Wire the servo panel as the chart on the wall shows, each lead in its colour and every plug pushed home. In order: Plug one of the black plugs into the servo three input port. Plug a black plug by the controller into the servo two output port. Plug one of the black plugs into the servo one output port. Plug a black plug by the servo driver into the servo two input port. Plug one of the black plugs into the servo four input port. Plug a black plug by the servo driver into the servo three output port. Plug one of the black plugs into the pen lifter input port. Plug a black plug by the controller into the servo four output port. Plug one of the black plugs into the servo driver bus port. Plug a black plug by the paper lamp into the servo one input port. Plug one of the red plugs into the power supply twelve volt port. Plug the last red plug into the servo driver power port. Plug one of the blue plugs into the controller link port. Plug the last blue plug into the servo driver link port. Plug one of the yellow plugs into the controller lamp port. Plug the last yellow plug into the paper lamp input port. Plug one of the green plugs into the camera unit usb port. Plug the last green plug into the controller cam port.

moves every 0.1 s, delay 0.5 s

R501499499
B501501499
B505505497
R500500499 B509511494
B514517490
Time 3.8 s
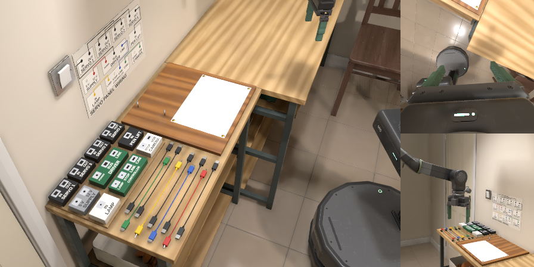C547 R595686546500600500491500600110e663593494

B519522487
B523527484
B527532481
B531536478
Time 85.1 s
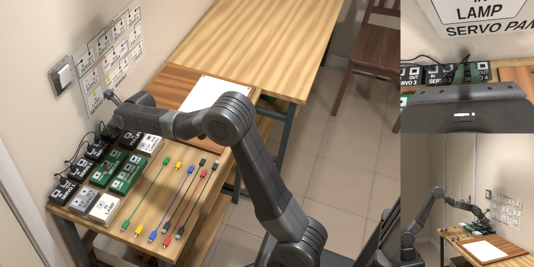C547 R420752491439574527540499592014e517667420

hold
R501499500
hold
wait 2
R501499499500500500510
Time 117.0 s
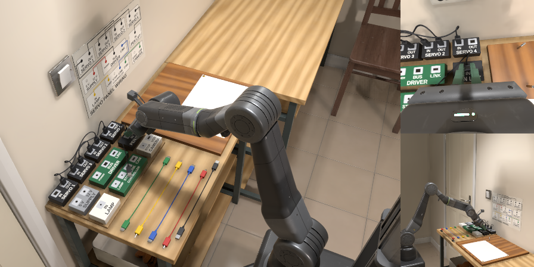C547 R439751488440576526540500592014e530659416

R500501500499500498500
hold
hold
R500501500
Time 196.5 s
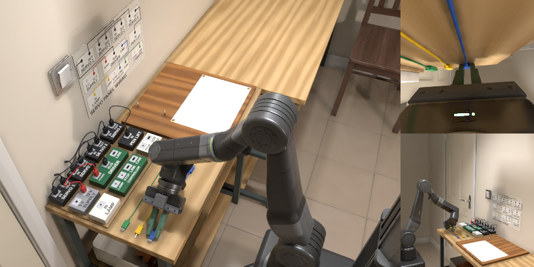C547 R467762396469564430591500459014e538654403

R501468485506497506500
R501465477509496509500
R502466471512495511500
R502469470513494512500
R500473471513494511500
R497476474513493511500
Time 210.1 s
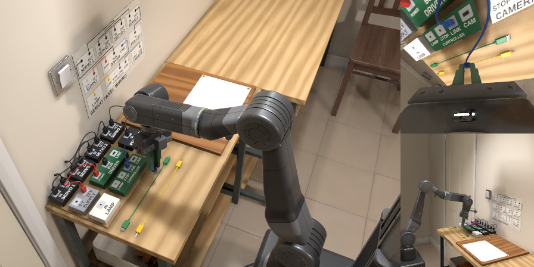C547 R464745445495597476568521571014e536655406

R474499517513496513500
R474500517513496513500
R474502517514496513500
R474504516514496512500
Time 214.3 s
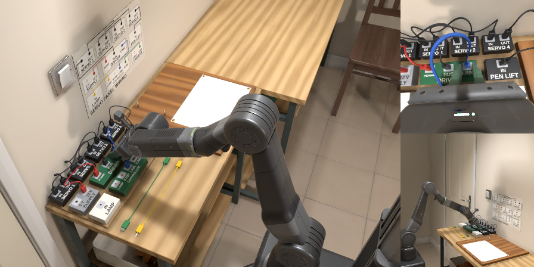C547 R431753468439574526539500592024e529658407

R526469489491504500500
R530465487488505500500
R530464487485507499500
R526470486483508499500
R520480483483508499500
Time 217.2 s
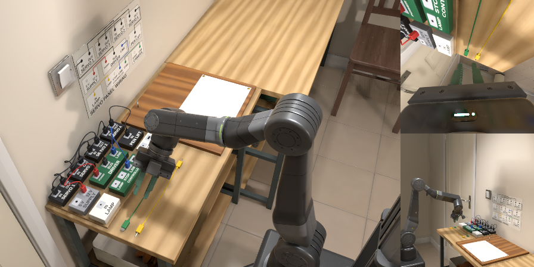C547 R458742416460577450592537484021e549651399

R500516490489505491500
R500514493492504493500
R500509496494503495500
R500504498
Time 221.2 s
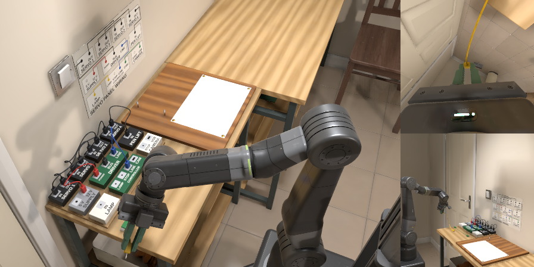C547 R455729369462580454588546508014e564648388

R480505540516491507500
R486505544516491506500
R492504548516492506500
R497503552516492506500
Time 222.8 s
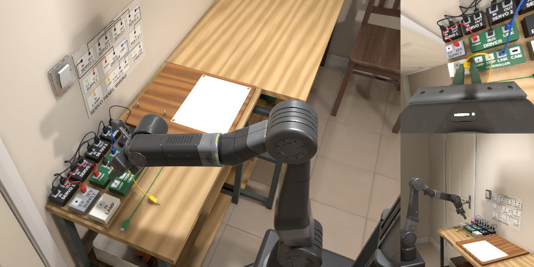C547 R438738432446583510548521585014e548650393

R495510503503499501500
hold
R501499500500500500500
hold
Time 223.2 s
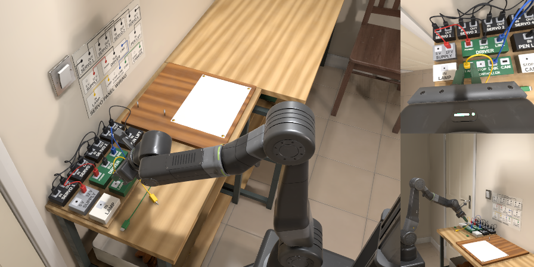C547 R438745436442577524541502591014e545651393

hold
hold
hold
R501500500
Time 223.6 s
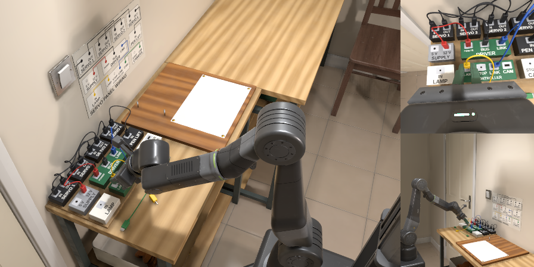C547 R436748437441576526540500592014e542652393

R501501501
R501502501
R501503501
R501504500
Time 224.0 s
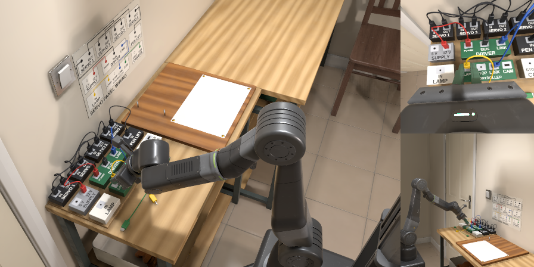C547 R436748437441577526540500592014e542652393

R501505500
R501505500
R501506500
R501507500
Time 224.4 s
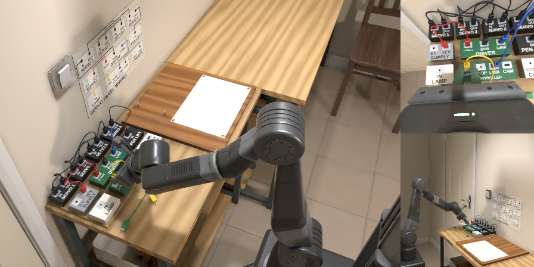C547 R436748437441577526540500592014e541652393

R501508500
R501508500
R500509500
R500511500
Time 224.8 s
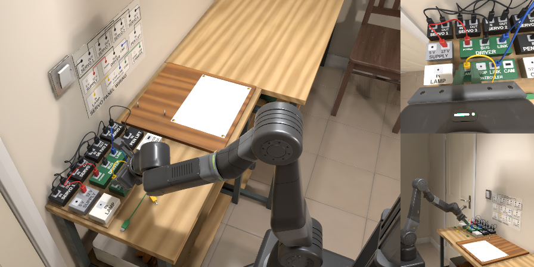C547 R436750437441576526540500592014e540652394

R500512500
R501511500
R501514500
R501516500
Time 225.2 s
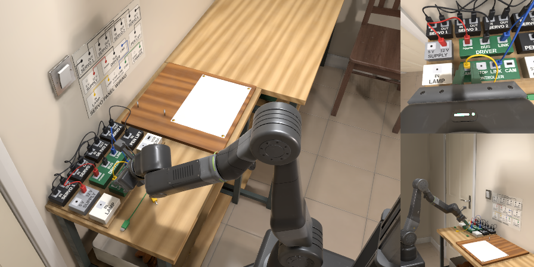C547 R436752437440576526540500592014e539653394

R500501500500500498500
R500500500
hold
hold
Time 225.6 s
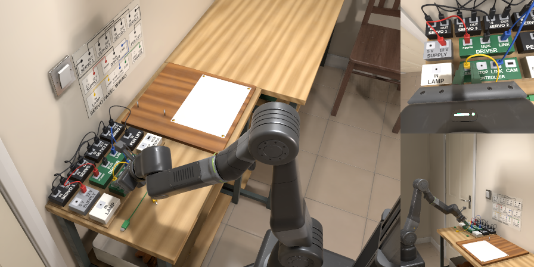C547 R436753437439575526540500592014e538653394

hold
hold
R501500500499500499513
hold
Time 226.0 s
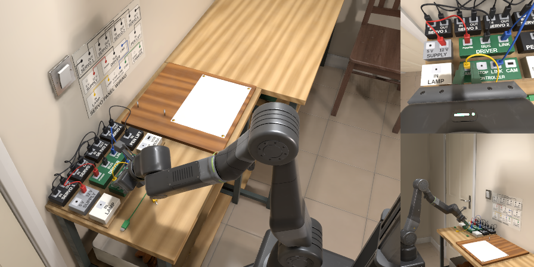C547 R436753437440576526540500592014e539653394

R501500500500500499500
R501500500
R504495498499501499500
R510487496496501498500
R517479494493502496500
R524474492489504494500
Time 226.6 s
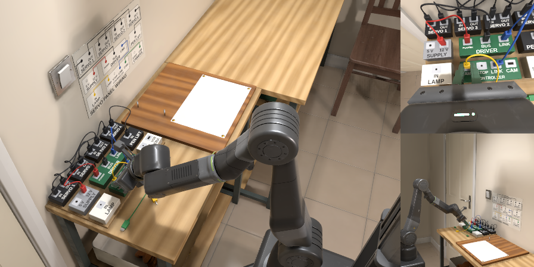C547 R436753437441576525540500592024e539653394

R525475492486505492500
R522480493484505490500
R517487495484505489500
R513493497485506489500
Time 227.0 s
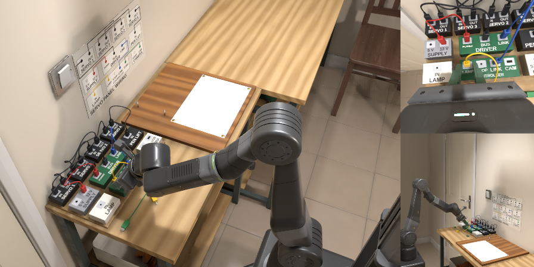C547 R438751436442578524541501591027e541652394

R511498499485506489500
R510501501485506489500
R508502502486506488500
R508503501487506488500
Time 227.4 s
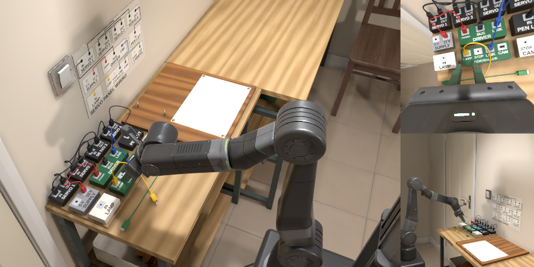C547 R448741433452587512547514587027e552650392

R508504501487507488500
R508503501487507487500
R508503501487506487500
R508503501488506487500
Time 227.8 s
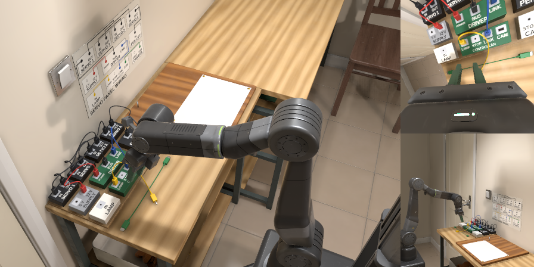C547 R453740432469595493559525577027e546651396

R508503501488506487500
R508503501488506487500
R509503501489506486500
R508504500489506486500
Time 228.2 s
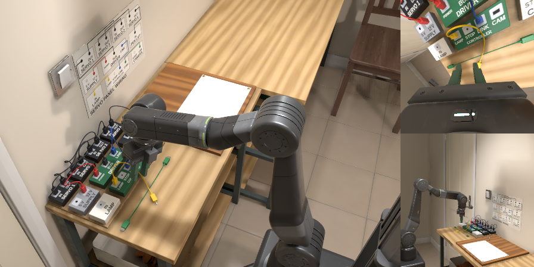C547 R456741433483596478569527567027e540653400

R508507499489505486500
R508510499489505485500
R507513498490505485500
R506517497491505485500
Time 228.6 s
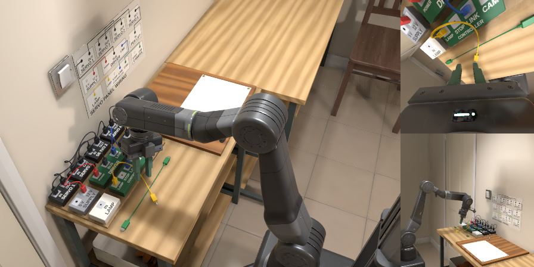C547 R459742433499592462580524555027e532656406

R506518495492504487500
R504517495494503491500
R503511496497502494500
R501505498
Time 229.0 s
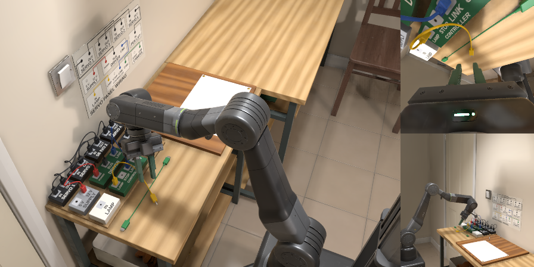C547 R462745433514584447588514545027e523662412

hold
hold
R501499500
R502503498498502500500
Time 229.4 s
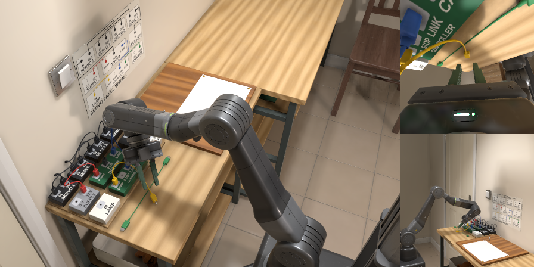C547 R464753432525573436592502538027e515668418

R503511495496506498500
R504516493496508498500
R504516493497506499500
R503511494
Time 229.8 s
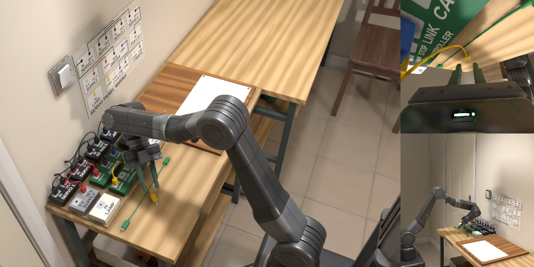C547 R464754431526572436593500538027e514669418

hold
hold
R500499499500500500473
hold
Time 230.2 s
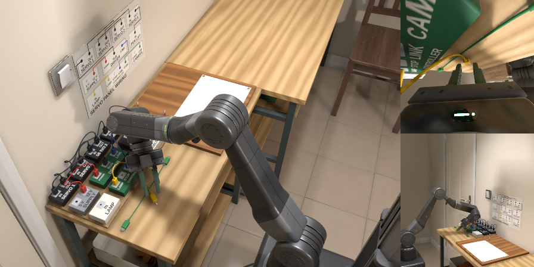C547 R465759429522568430595500530027e514670420

hold
R501500500
hold
hold
hold
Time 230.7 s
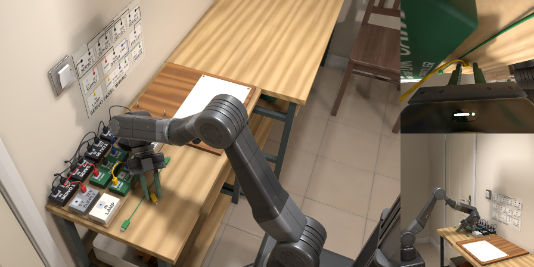C547 R465761428522567429596500529027e513670420

hold
R501489499502499503500
R501478498504498506500
R500471497507497510500
R497470496509496513500
R494473494510495514500
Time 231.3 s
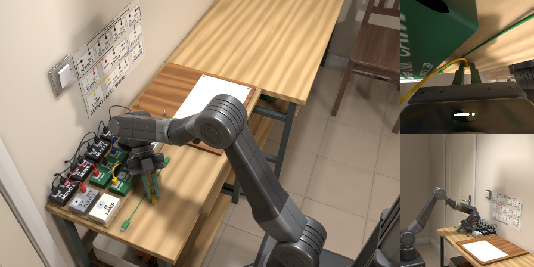C547 R465762428522567429596500529014e513670420

R491480493510494515500
R488487493511494515500
R486491493511494514500
R485495493511494514500
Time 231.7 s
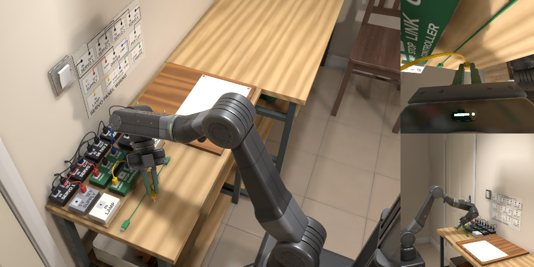C547 R465754428518573434595506532014e519665416

R485498493512493514500
R485498493513493513500
R484498493513493513500
R484498493513493513500
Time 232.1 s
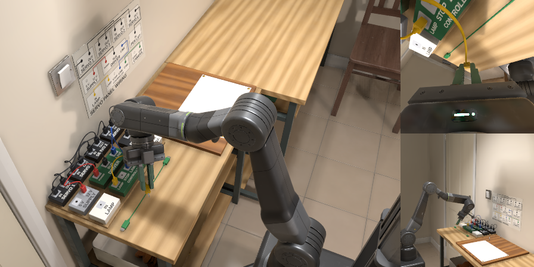C547 R461745425505585447589520541014e529658408

R484497493513493512500
R484498494513493512500
R484498494513493512500
R484498494514493511500
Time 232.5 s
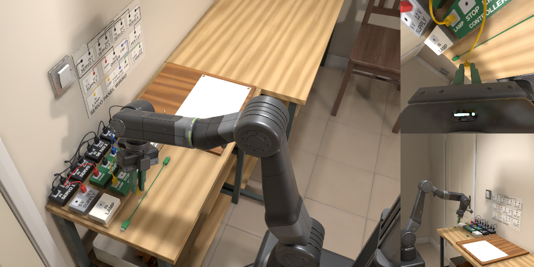C547 R453744422491593465578529556014e535654400

R484498494515493510500
R483498495515493510500
R483498495515493510500
R484501497515494510500
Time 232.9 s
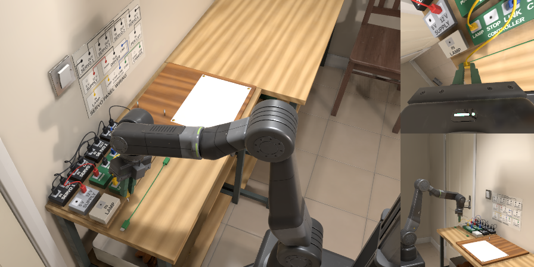C547 R447744420479596480567529568014e538653396

R484503498515494509500
R484506500515494509500
R484507502515494508500
R488508503512495506500
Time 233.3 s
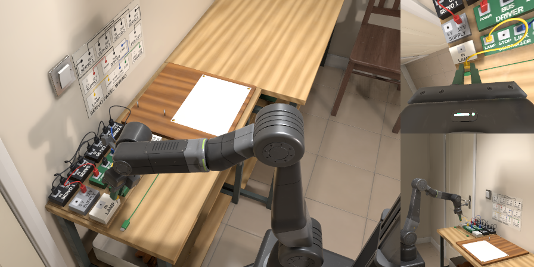C547 R440743417465594497555523580014e541652392

R492507503508497504500
R497504502504498503500
hold
hold
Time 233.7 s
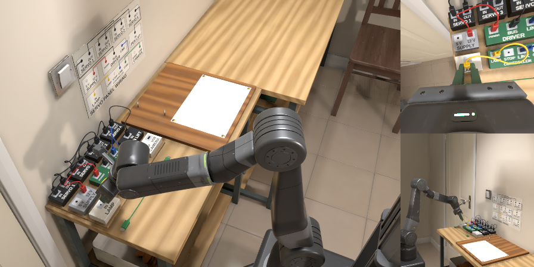C547 R431745417452586516544508590014e539653389

hold
hold
R500501501
R501502501
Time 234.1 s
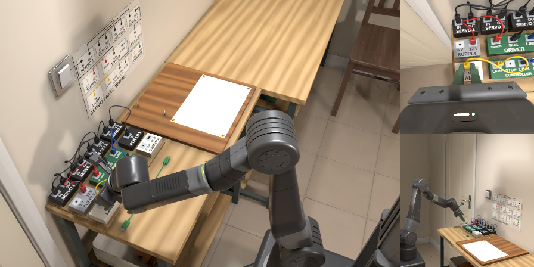C547 R428747418447582522539501592014e537653389

R501503501
R501503500
R501504500
R501505500
R501506500
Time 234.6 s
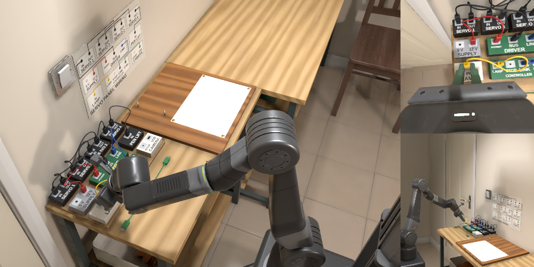C547 R428748418446581522539501592014e537653389

R501507500500500499500
R501508500
R501508500
R501510500
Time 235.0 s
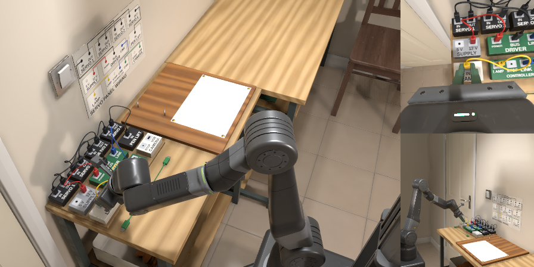C547 R428749418446581522539501592014e536653389

R501512500
R501514500
R501516500
R500500500500500499500
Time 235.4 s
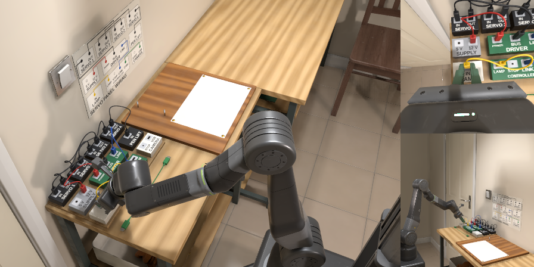C547 R428751418445580523539500592014e535654389

hold
hold
hold
hold
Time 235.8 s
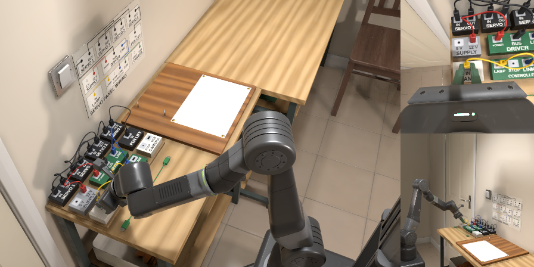C547 R428752418445580523539501592014e534654389

hold
R501499500500500500500
hold
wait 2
R501499500500500500510
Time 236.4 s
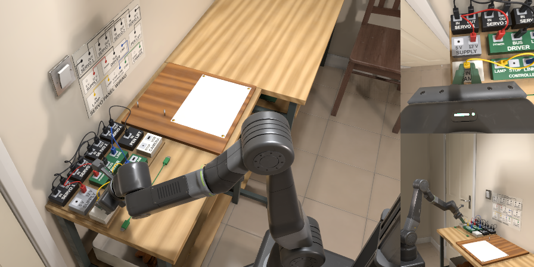C547 R428752418446581523539500592014e535654389

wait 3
R502498500
R506491498497502500500
R512481496495503500500
R519470493492504500500
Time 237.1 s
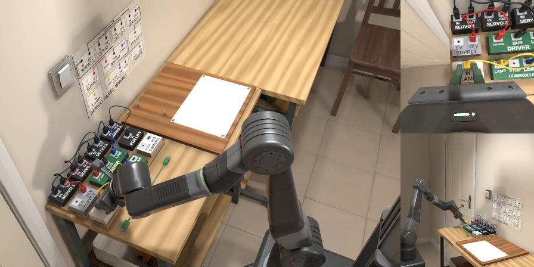C547 R428752418446581523539500592024e535654389

R523465491490506500500
R523467490487507500500
R519474492485508499500
R514484495484509499500
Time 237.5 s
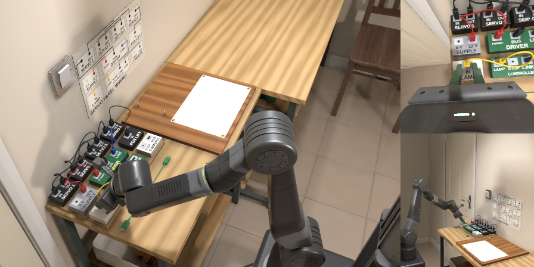C547 R430748417447582521541503591024e539653389

R509493497484510499500
R507499498485510498500
R505501499485509497497
R505502499484509497500
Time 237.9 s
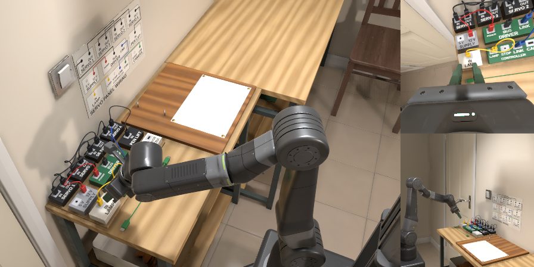C547 R439735413448585511550519584024e553649388

R504503499484510497500
R504504499485510497500
R503505500485509497500
R503505500485509496500
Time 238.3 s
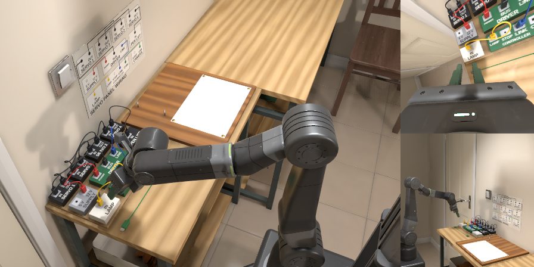C547 R443733412451587499562536570024e555649389

R504504500485510495500
R504504499486510495500
R503504499486509495500
R503505500485509495500
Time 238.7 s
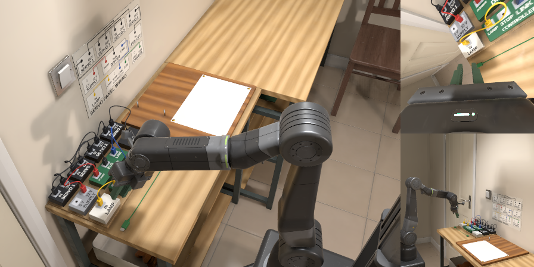C547 R444735412453587487571546553021e553649391

R504505500485509494500
R504504500486509494500
R503504499486509493500
R504504499486509493500
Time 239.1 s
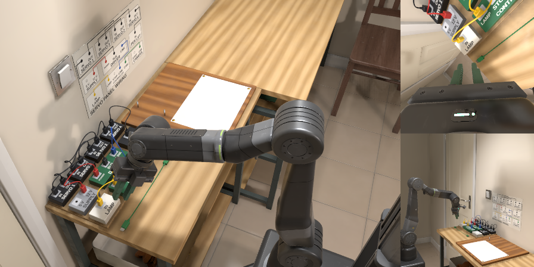C547 R445737411457586473582550528021e549650393

R504505500486508492500
R503505499486508492500
R503506499486508492500
R503507498487508492500
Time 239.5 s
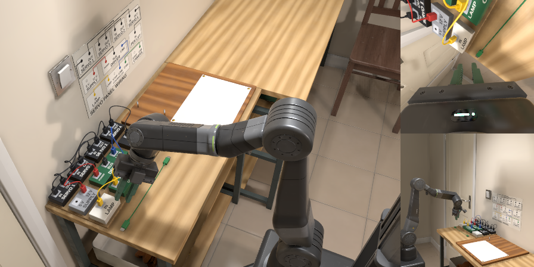C547 R446739411459583462588547508021e547651395

R502508498487508491500
R502510497486508490500
R502513497486508490500
R501515496487507491500
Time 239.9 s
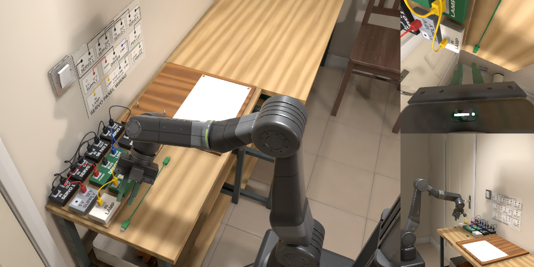C547 R448742411463577448593534486021e541653400

R500516496489506491500
R500515496491505492500
R500512497493503495500
R500506498496502498500
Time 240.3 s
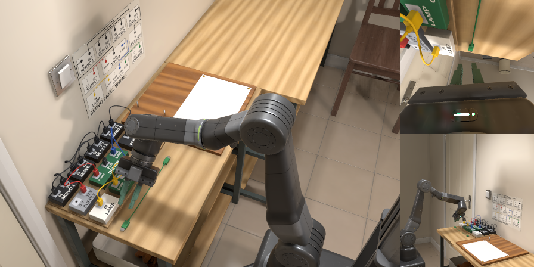C547 R448746410466571439594519471021e537654403

R501501499499501499500
hold
hold
R499509496
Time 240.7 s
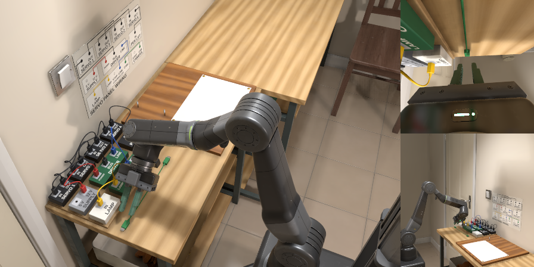C547 R448753408469565430592501461021e529658408

R498517493
R497518492
R498515494
R500509496500501500500
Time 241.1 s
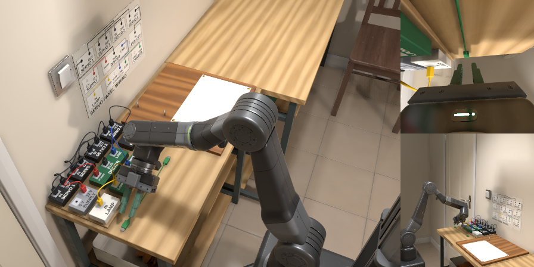C547 R448753408469564430592500460021e528658408

hold
hold
R500499500500500500479
hold
